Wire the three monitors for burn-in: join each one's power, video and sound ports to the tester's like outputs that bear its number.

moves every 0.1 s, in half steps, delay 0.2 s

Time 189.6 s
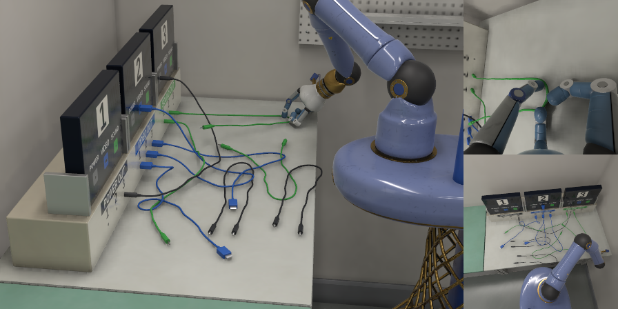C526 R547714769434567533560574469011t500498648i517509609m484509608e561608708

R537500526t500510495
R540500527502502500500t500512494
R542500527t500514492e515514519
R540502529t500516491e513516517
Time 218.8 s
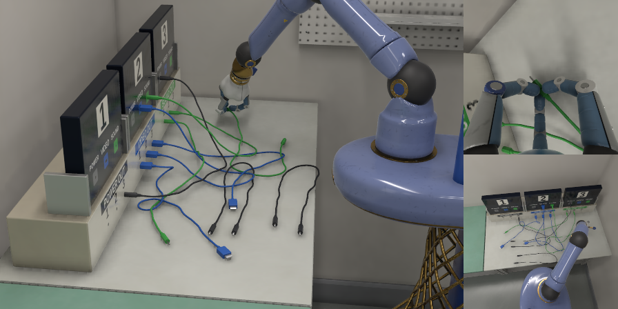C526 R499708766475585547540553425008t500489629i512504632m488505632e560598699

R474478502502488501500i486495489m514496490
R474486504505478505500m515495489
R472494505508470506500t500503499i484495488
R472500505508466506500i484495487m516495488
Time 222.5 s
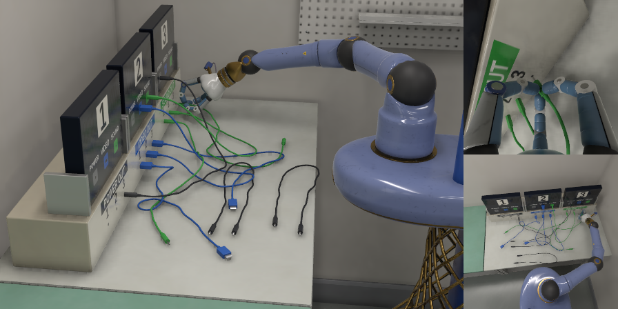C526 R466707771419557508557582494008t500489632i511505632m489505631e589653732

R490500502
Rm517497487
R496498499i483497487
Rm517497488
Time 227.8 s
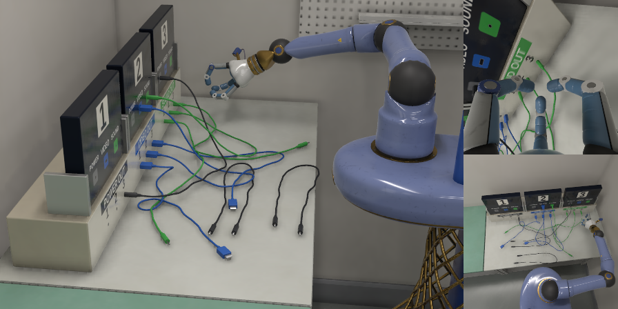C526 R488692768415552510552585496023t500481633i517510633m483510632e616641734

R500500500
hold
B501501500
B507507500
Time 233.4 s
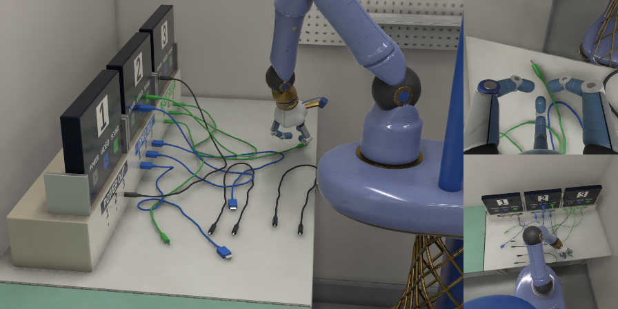C526 R549705707524584548461554425024t500480632i517510633m483510632e546579640

R517538537
R513538528
R508534517
R504526509
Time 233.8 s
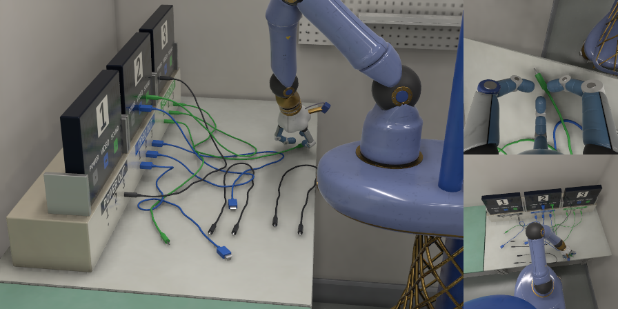C526 R553712714525585547462553424024t500480632i517510633m483510632e538586645

R501518506
R501514504
Ri501503501m500503502
R501512506i501504502m499504502
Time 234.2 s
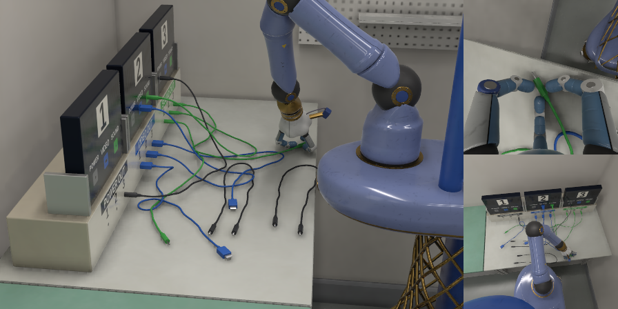C526 R553716715524585547462553424022t500480632i517507631m483507631e533592645

Ri501505502m499505503
Rt500503500i498503502m501503502
Rt500505500i496501502m503501502
Rt500505500
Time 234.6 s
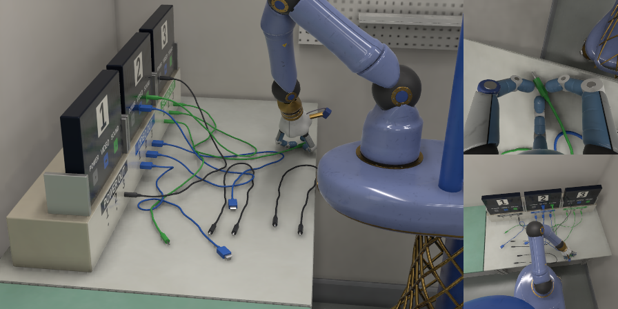C526 R553716715523586546461552424022t500480632i517507631m483507631e534592646

Rt500499500i496500501m504501501
Ri495500501m504500501
Rm504500501
Ri499503500m504501501
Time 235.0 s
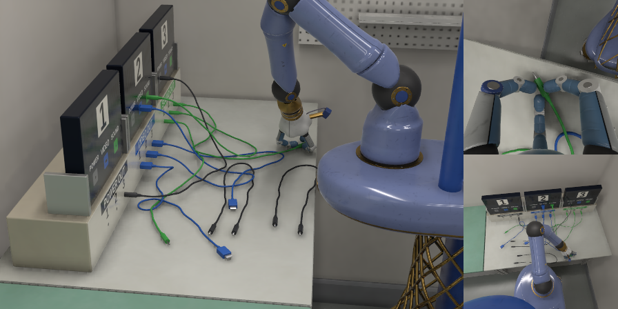C526 R553716715524585546462552424015t500483632i514505632m486505631e533592646

R501504504t500504498i495501497m504501498
R503496503
R503486503t500504498i493500497m505501497
R502476501t500503499i493498497
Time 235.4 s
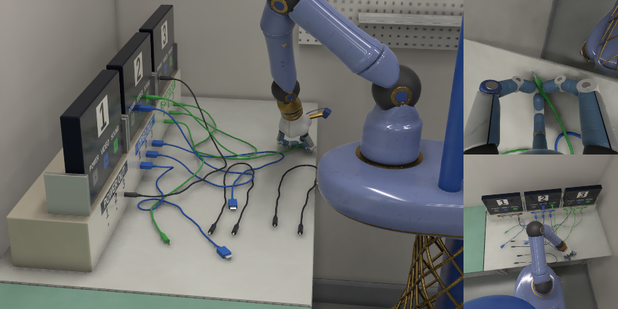C526 R553716716524585546462552424012t500485631i513505632m488504631e534592646

R500468500i493497496m506499497
R498468500t500502499i492497495
R498478500t500502499i491497494m507498496
Rt500502499m508497495
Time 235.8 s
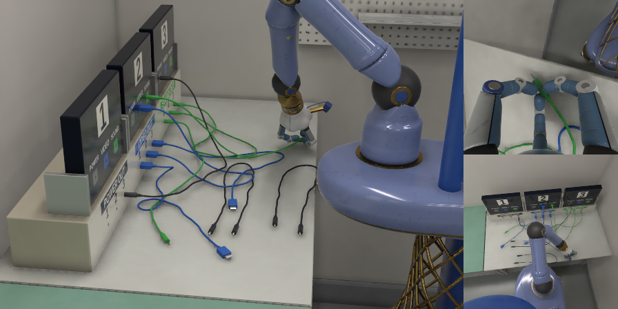C526 R553710716524585547462553424010t500487630i512505632m488505631e539586647

Ri490497493m509497494
Rt500502499i489496492m510497494
R500498500i488496492
R492486508t500502499i487496491m511497493
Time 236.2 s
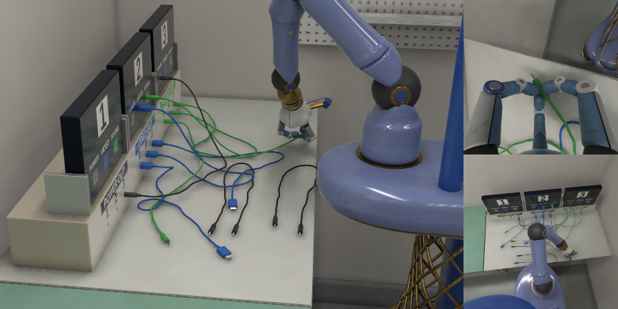C526 R553709716524585547462553424009t500488629i512505632m488504631e541584647

R484476518500498500500m512497492
R480470534502488500500t500503500i486495490m513497492
R479470548504476499500i485495489m514496491
R480474561504468499500t500503499i484495488m514496490
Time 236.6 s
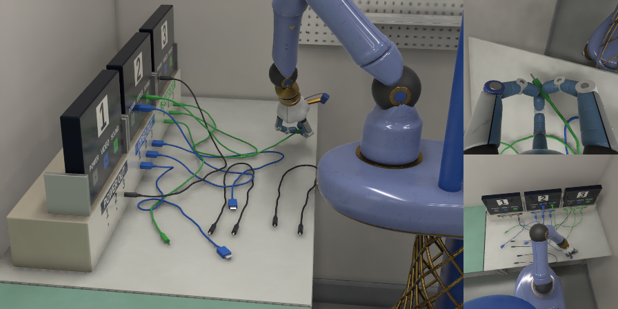C526 R550705720523585548465553423008t500489629i512505632m488504631e545581649

R482478570506464499500t500503499i484494487m515496489
R482480577506462500500i483494486m516495488
R482480579506460500500t500503499i482494485m517495487
R483480581506460500500t500503499i481493484m517495486
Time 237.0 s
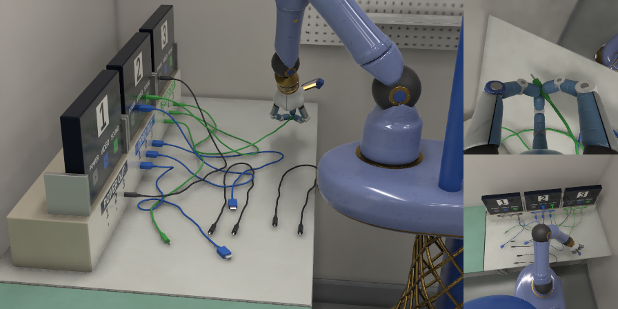C526 R546700734510583555485556418007t500490628i512505632m488504631e544582652

R482478579508460500500m518495485
R476478576508460500500t500504499i480493483m519495485
R469478574507460502500i480493482m520495484
R464478569507462502500i479492481m520494483
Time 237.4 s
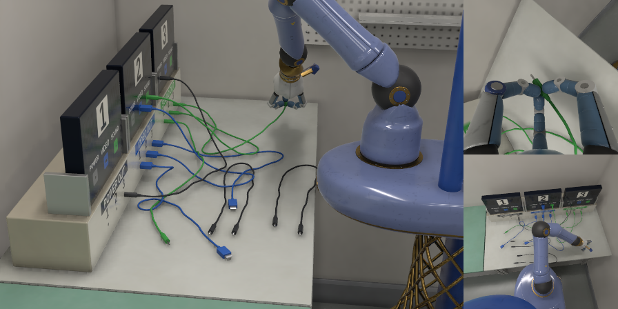C526 R542696751494580559509559420007t500491628i512505632m488504631e535591654

R454476565507462502500i478492480m521494482
R444474555507460504500t500503500
R436476549505460505500t500502501m521495483
R430474540505460505500i479493481
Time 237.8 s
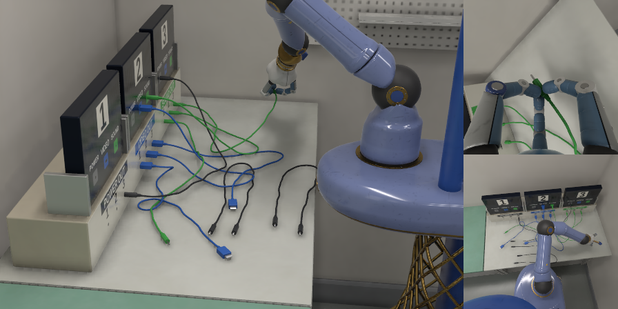C526 R533691763479578558528562427006t500492627i512505632m488503631e534595660

R429474528505460505500
R425476521505460505500
R424480517505460505500t500500502i480493482m521496483e500516527
R424480517503460505500e499520529
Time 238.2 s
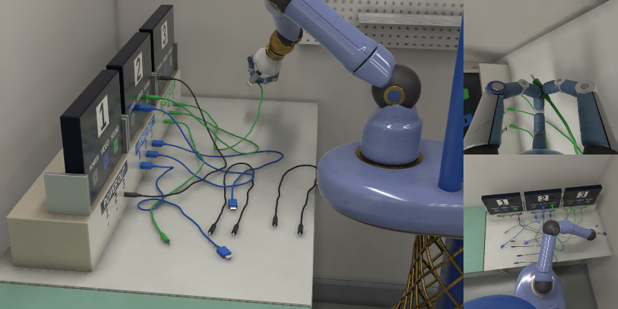C526 R516685771459575551547566441006t500492627i511505632m488504631e535597669

R421480515504460507500t500500503e502520534
R421480513504460507500t500499503e503522536
R420482512504460507500i480493481m521496482
R420480512502460508500m521497483
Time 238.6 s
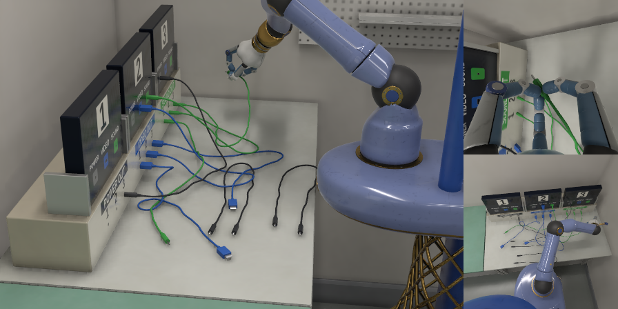C526 R499681774443573539560569459006t500491628i511505632m488504632e535601676

R421478513502460508500m521497482
R423482513501462506500
R422488511501462506500m521497483
R430492509502466508500i480494482
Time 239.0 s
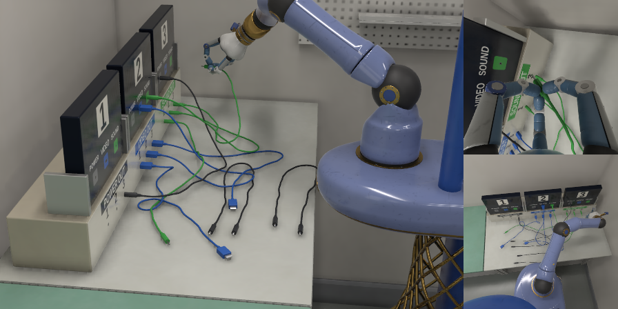C526 R484677776433570524566571476007t500490629i511505632m488504631e537606683

R442494508500474508500
R456494505499486504500m520498483
R467498502t500500502m520498484e499528515
R482500500t500499502e495516503
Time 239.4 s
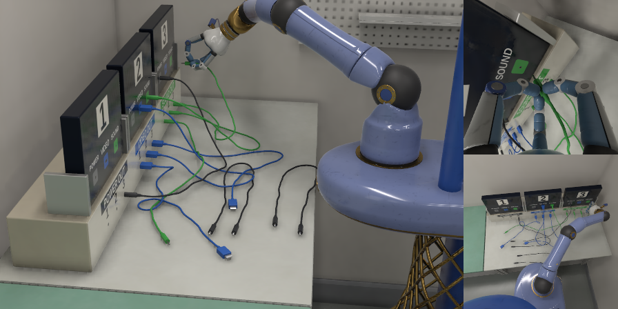C526 R470676778427568509567573491007t500490630i511505632m488504631e540619696

R494500500500500502500m520498483
hold
R500500500500500502500m520498484
hold
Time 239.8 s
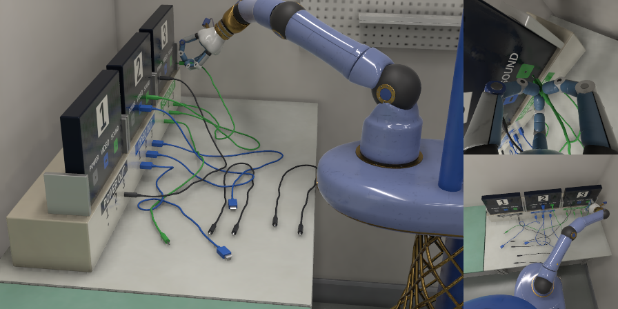C526 R468676778427568509567574491008t500489631i511505632m488504631e539621696

Rt500501500
hold
R498498500
R496496499501494504500
R494496500502488508500
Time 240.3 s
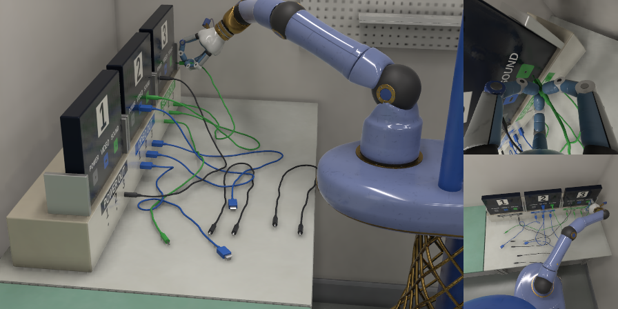C526 R467676778426567509566574492008t500488631i511505632m488504631e539621696

R492496502500486508500m521498483
R492494502500486508500
hold
R500498500501496504500
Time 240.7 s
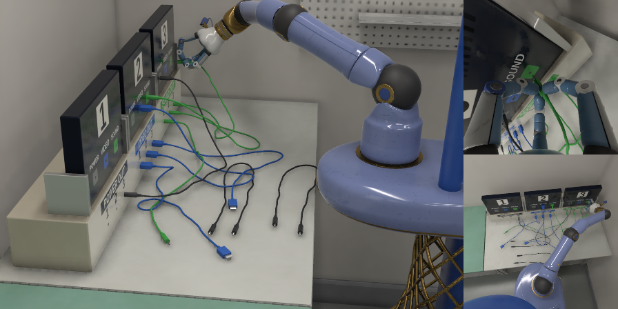C526 R466675778423564503564577497008t500488631i511505632m488504631e542623700

hold
Rt500502500
hold
R498502499500502500500
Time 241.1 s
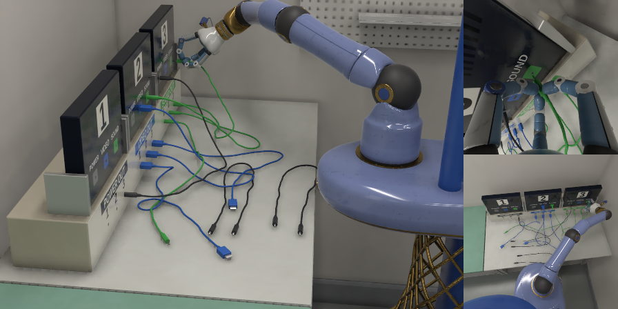C526 R465674778421562501562579500008t500488631i511505632m489504631e543625702

R494504501500504500500
R492502502
R492500500
R492500500t500501500i481494483
R492500500m520498483
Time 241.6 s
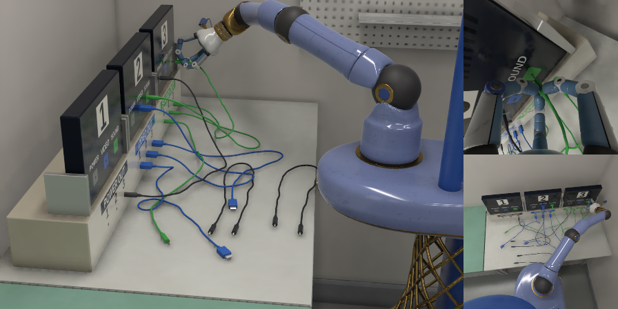C526 R464675779421562503562579498008t500488631i511505632m489504631e543625701

R492500500i480494483
Rt500502500i479493482m522497482
Ri478492480m523496480
Rt500503500m522496481
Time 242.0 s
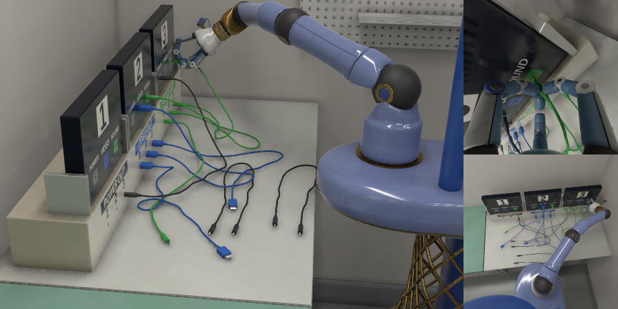C526 R463675779421562503562579498008t500488631i511506632m489505631e543626702

R498500500500500502500t500503499i479493481m522497481
R494500500499500504500
R490500500500500508500
R488498501502500510500
R490498500502500510500
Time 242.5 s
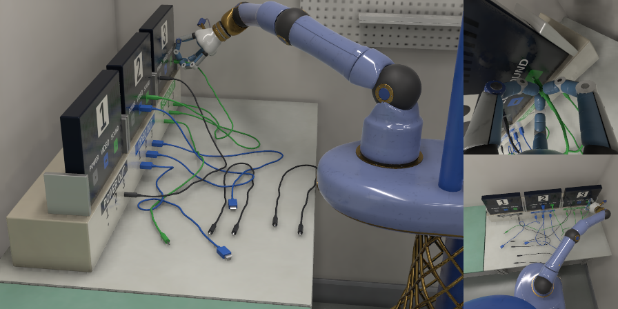C526 R463675779420561503560580498008t500489631i512506631m489505631e543626702

R485498499500500510500
R485498499500500510500
R483498498502498508500t500502500
R481498499
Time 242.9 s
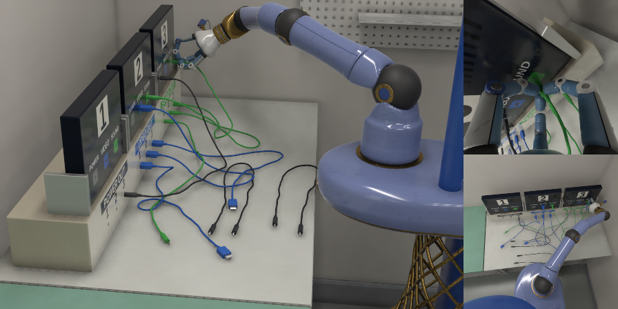C526 R462675779417555503555583499008t500489630i512507631m489506630e543626702

hold
hold
hold
R497500497
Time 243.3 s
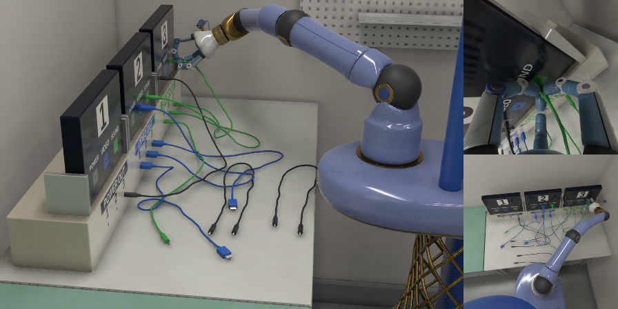C526 R460674779415553503553585500008t500490630i511507631m489507630e543627703

R501500496
R501500496
R501500496
hold
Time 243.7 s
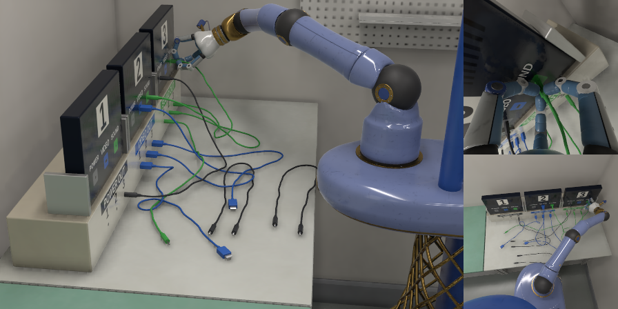C526 R460674779415552503552585500008t500490630i512507631m489506630e543627702

hold
R500498500500500500500
hold
hold
Ri478493482m522495482
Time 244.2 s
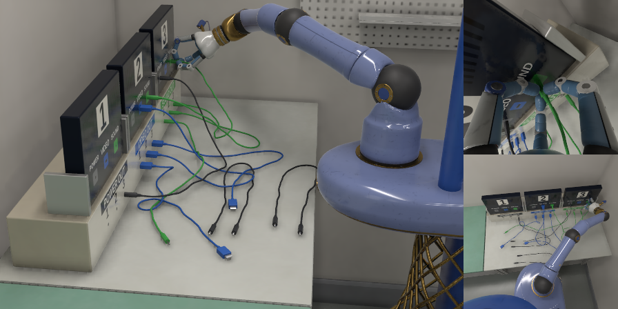C526 R460675779415552504552585500008t500489630i512507631m489506630e543626702

Ri482492486m519495485
Rt500501500i491497495m509498495
Rt500499500i499500500m500501500
Ri501501500m499501500
R500500498t500497500i501501500m499502500
Rt500497500i502502500m499502500
Rt500494500i504503500m497503500
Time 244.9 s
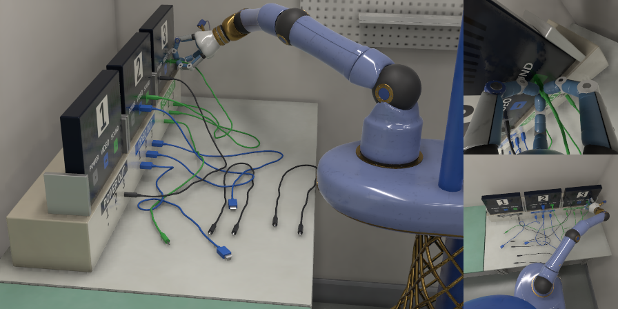C526 R460674779415552504552585500011t500488631i513507631m488506631e543626702

Rt500492501i507505501m492505501
Rt500493501m494504501
Rt500494502i503502501m496502501
Rt500495502
